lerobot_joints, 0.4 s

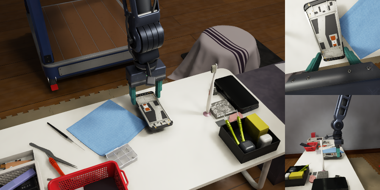R joints -5 86 1 76 -2 18 8, 877 -8 40, 0 0 -100, -2 -100 0, 72. Camera 1554 -300 716, -68 28 -67, 39 92 -1
{"j1.pos": -5.0, "j2.pos": 85.9, "j3.pos": 0.7, "j4.pos": 75.9, "j5.pos": -2.1, "j6.pos": 18.2, "j7.pos": 8.2, "grip.pos": 66}

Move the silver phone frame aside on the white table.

{"j1.pos": -7.7, "j2.pos": 88.4, "j3.pos": 0.4, "j4.pos": 72.8, "j5.pos": -1.2, "j6.pos": 18.7, "j7.pos": 10.0, "grip.pos": 55}
